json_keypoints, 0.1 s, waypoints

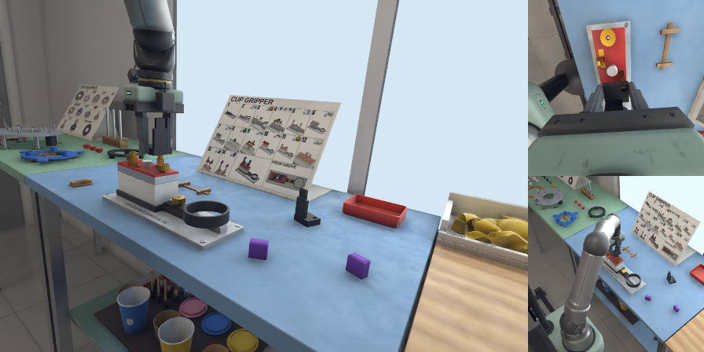R 469 255 137, 0 0 -100, 100 1 0, 44. Base. Camera 114 -286 246, 79 56 -25, 59 -80 8
{"arm": {"points": [469.1, 255.0, 257.3, 436.8, 254.9, 137.4, 501.0, 255.5, 137.2]}, "base": [0.0, 0.0, 0.000]}

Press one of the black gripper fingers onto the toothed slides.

{"arm": {"points": [469.2, 254.9, 249.3, 441.8, 255.1, 129.4, 496.0, 255.4, 129.2]}, "base": [0.0, 0.6, 0.000]}
